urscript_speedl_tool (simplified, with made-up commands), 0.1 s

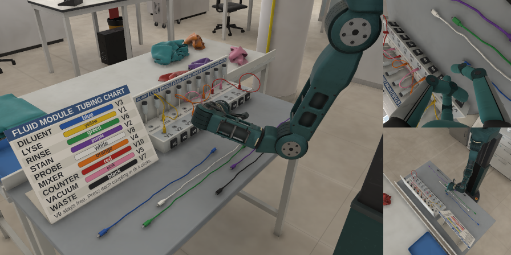R 100 639 994, 10 82 57, -59 51 -63, 27, tips 0 29 107, 16 9 152, -16 9 153. Base. Camera 1625, 0 54 84, 100 0 0

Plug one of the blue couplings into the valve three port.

speedl(in_tool([-0.001, 0.135, 0.013, 0.23, 0.16, -0.61]), a=5)
rq_move(208)
set_thumb([0.000, 0.000, 0.000])
set_index([0.000, 0.000, 0.000])
set_middle([0.000, 0.000, 0.000])
set_base([0.000, 0.000, 0.00])
